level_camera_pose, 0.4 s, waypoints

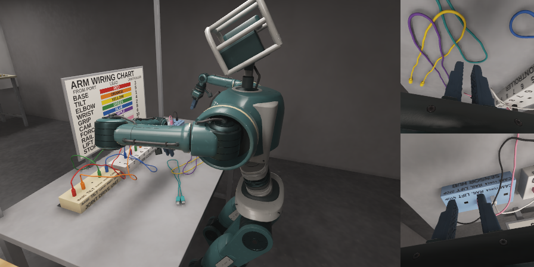R -37 405 1427, -33 94 11, -33 0 -94, 30. L -133 502 938, 15 88 45, -93 -2 36, 13. Base. Camera 598, 1 39 92, 100 -3 0
R491601607467594511467500406030 L467625484515588545407498536013 B500500500

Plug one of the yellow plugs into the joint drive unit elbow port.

L470631483525587543413500550013
